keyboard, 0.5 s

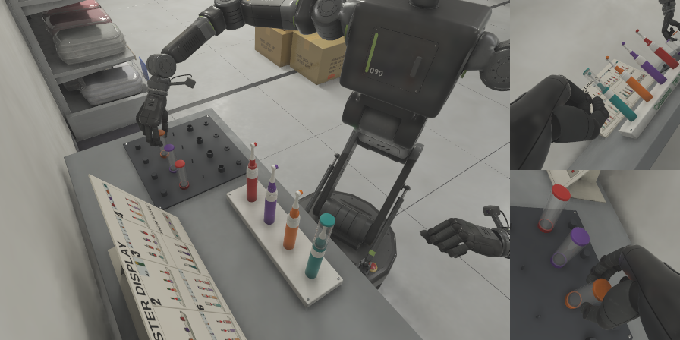R -286 669 784, 0 100 0, -29 0 -96, 26, tips 15 25 124, 24 67 125, 7 66 126, -10 40 66, -21 39 60. L 386 623 373, -79 61 -10, 62 77 -15, 0, tips 35 -65 102, 21 -42 64, 6 -40 64, -10 -38 59, -22 -37 55. Base. Camera 741, 1 72 70, 100 -2 0

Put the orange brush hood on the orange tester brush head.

R> x18 thumb 2 14 -4 index -1 -5 -2 middle -1 -7 -3 ring 0 0 -3 little 0 0 -3
